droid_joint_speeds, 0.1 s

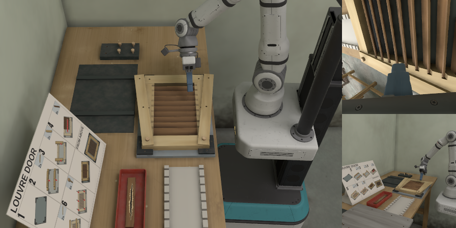R joints 15 3 136 41 65 -43, 358 58 86, -9 63 -77, 1 -77 -64, 0. Torso joints 380. Base. Camera 374 1135 1175, 3 -66 -75, -100 -5 0

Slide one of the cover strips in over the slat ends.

[-0.08, -0.06, -0.10, -0.56, 0.15, 0.57, 0.97, 0.000, 0.000, 0.000, 0.00]
